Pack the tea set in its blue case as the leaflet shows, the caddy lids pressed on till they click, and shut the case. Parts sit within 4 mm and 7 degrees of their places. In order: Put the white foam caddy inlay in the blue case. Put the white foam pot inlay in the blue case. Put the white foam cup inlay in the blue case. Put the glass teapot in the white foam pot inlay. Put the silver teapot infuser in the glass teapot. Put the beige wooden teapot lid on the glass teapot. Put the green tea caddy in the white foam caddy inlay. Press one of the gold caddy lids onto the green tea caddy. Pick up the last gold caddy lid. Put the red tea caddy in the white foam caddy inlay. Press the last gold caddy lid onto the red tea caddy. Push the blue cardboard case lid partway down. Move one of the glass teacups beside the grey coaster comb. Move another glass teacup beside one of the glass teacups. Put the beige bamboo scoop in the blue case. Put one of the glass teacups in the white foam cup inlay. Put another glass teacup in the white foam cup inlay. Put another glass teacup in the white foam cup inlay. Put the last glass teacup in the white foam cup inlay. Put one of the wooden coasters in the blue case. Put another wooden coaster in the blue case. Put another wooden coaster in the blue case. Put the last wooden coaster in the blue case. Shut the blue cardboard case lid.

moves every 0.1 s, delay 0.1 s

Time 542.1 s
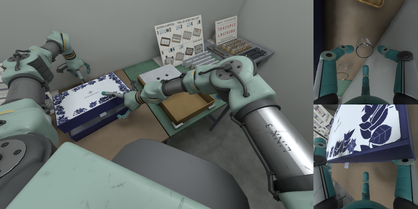C552 R454629343422560516559580487116t500401638i540528647m456526647e550552304 L384632406492599514400491503066t500540646i535480646m465479646e403563328 E522552

L501517497
L501512496
L502509496
hold
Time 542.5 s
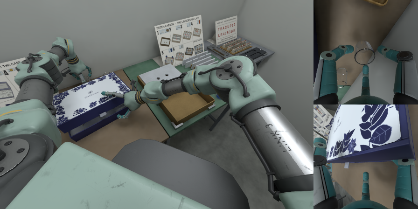C552 R454629343422560516559580487116t500401638i540528647m456526647e550552304 L383639406491599514400490503066t500540646i535480646m465479646e407567330 E522552

hold
hold
L502498496
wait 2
Lt500496500i496502500m504503500
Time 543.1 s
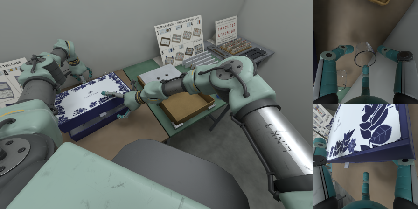C552 R454629343422560516559580487116t500401638i540528647m456526647e550552304 L383640407491599514400490502066t500540646i535480646m465479646e408568331 E522552

hold
Lt500496500i496502500m504502500
Lt500496500i496502500m504502500
Lt500496500i496502500m504502500
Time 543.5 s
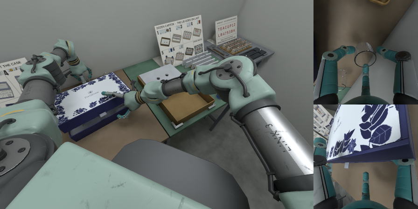C552 R454629343422560516559580487116t500401638i540528647m456526647e550552304 L383640407491599514400490502057t500536646i532482646m469482646e408568331 E522552

Lt500496500i496502500m504502500
Lt500496500i496502500m504502500
Lt500496500i496502500m504502500
Lt500501500i500501500m501500500
Lt500498499i496503498m504503498
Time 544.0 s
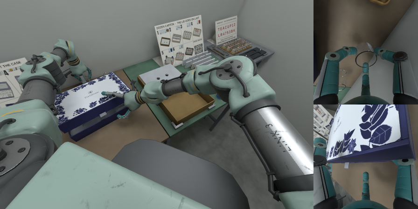C552 R454629343422560516559580487116t500401638i540528647m456526647e550552304 L383640407491599514400490502048t500531647i528483647m473484647e408568331 E522552

Lt500494498i492505497m509505497
Lt500491497i489506496m511506496
hold
hold
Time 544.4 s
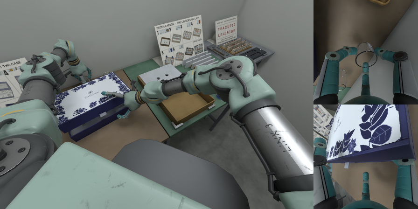C552 R454629343422560516559580487116t500401638i540528647m456526647e550552304 L383640406491599514400490502046t500531646i527485646m474485646e409568331 E522552

Lm509506497
L502495496
L502486496
L502474495
L503460494
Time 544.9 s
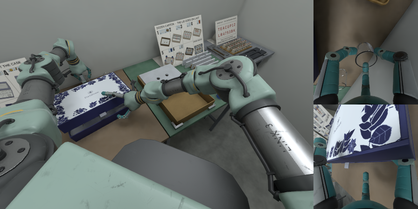C552 R454629343422560516559580487116t500401638i540528647m456526647e550552304 L383638406491599514401490502046t500531646i527484646m474485646e408567330 E522552

L503449493
L504444489
L504444484
L504448474
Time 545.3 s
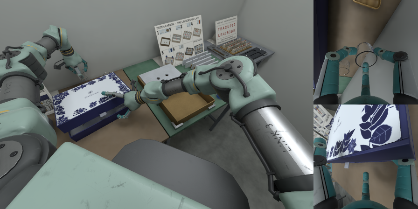C552 R454629343422560516559580487116t500401638i540528647m456526647e550552304 L384623405490598515401490502046t500531646i527484646m474485646e400559326 E522552

L505452467
L506456460
L507459457
L506463454500501499500
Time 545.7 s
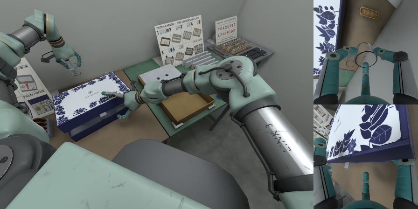C552 R454629343422560516559580487116t500401638i540528647m456526647e550552304 L386607394490598515401490502045t500531646i527484646m474485646e388552316 E522552

L505469452500502499500
L503477448499504500500
L501484445499505500500
L500489442499505500500
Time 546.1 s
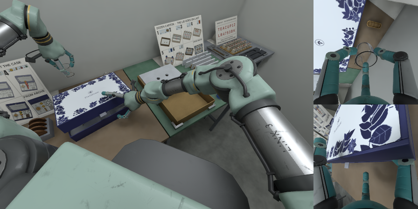C552 R454629343422560516559580487116t500401638i540528647m456526647e550552304 L387598378491598515401490505045t500531646i527484646m474485646e377550303 E522552

L499492441500506499500
L499494441499506499500e480507453
L498495441499506500500m509507497
Re496501501 L498495442499506500500e486510454
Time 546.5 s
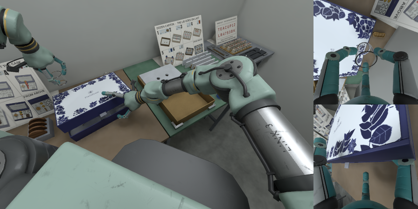C552 R454628343422560516559580487116t500401638i540528647m456526647e550552304 L386595359492598516401490511045t500531646i527484646m474485646e369551286 E522552

L498495442499506500500
L498495442500506499500
L498495442500506499500
L498494442500506500500e495507449
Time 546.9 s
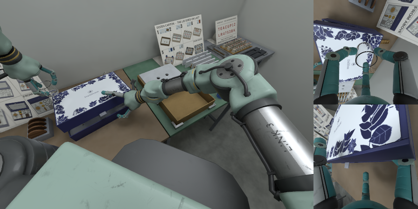C552 R454628343422560516559580487116t500401638i540528647m456526647e550551304 L385593340493598517402490518045t500531646i527484646m474485646e364553270 E522552

L498494442499506500500
L498495443499506500500
L497499444499505500500
L496507445500504500500e507511445
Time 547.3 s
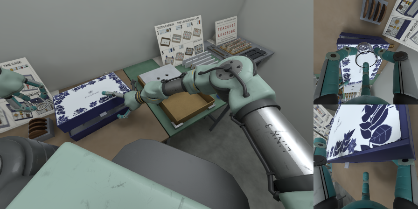C552 R454629344422560516559580487116t500401638i540528647m456526647e550552304 L384593321494598517404490525045t500531646i526484646m474485646e363556252 E522552

L494515447500503500500
L493524450
L491530453e517521446
L491533454
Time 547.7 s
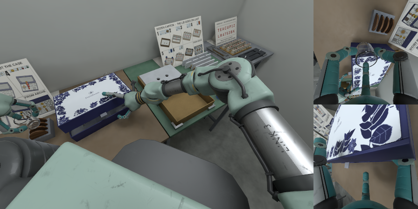C552 R454630344422560516559580487116t500401638i540528647m456526647e550553305 L382600304495598517405490528045t500531646i526484646m474485646e366561232 E522552

L492532457
L494527466
L496521478
L497517486
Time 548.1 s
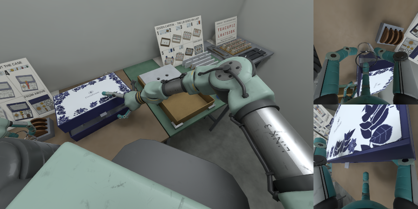C552 R454629344422560516559580487116t500401638i540528647m456526647e550552305 L379610292495598517405490528045t500531646i526484646m474485646e373567215 E522552

L497515490e504482487
L497514490e501448487
L498515490e498417494
L500525491e497432502
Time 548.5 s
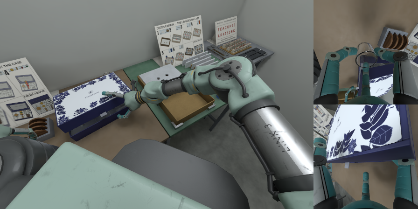C552 R454629344422560516559580487116t500401638i540528647m456526647e550552305 L378616288495599516405490529045t500531646i526484646m474485646e375563209 E522552

L501539493
L501546496e494497511
L501545498e492503515
L501536498e491496517
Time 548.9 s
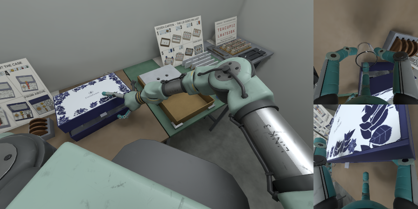C552 R454629344422560516559580487116t500401638i540528647m456526647e549553305 L378629287495599516405490528045t500531646i526484646m474485646e374548210 E522552

L501526498i491507497m510507496e492495516
L501514498
hold
hold
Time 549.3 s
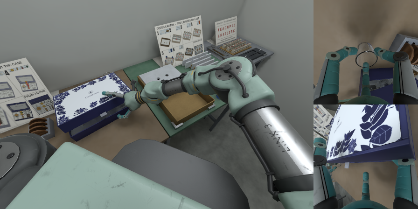C552 R454629344422560516559580487116t500401638i540528647m456526647e550552305 L378638286495599516405490528045t500531646i527485646m474485646e372547214 E522552

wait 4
L500499500
hold
L500499500
hold
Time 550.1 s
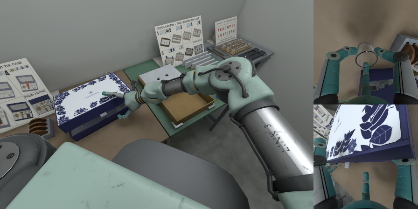C552 R454629344422560516559580487116t500401638i540528647m456526647e550552305 L378638287495598517405490528045t500531646i527485646m474485646e371547215 E522552

hold
L501500499
L500502499e498498506
L500504499e497496508
L500504499e496493510
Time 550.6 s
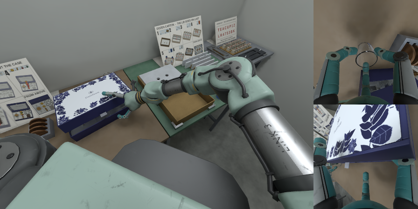C552 R454629344422560516559580487116t500401638i540528647m456526647e550552305 L378638287495598517405490528045t500531646i527485646m474485646e371547215 E522552

L501503499
L501503498
L501503498
L501502499
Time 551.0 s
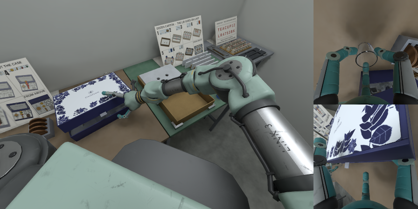C552 R454629344422560516559580487116t500401638i540528647m456526647e550552305 L378640287495598516405490528045t500531646i527485646m474485646e370545217 E522552

L501501499
R501498499500500500500 L501498499
Li491505497m508507497
hold
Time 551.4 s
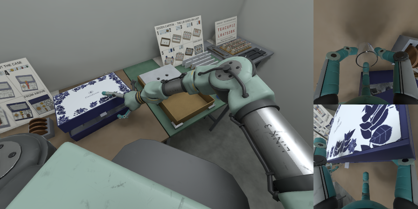C552 R454629344422560516559580487116t500401638i540528647m456526647e550552305 L378641287495598517405490528045t500531646i527485646m474486646e370546218 E522552

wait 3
Lt500492498i493505498m508506497
R500499498 Lt500497499i497502499m504503499
Lt500501500i501500500m499500500
Lt500502500i501499500m498499500
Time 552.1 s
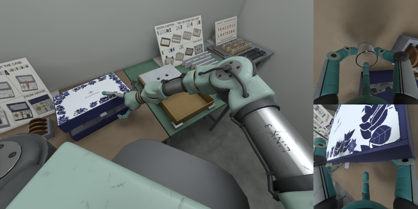C552 R454629344422560516559580487116t500401638i540528647m456526647e550552305 L378641287495598517405490528046t500532646i526485646m474486646e370545218 E522552

Lt500503500i502499500m498499500
Lt500503500i503498500m497498500
Lt500507500i507496500m493496500
Lt500505500m494496500
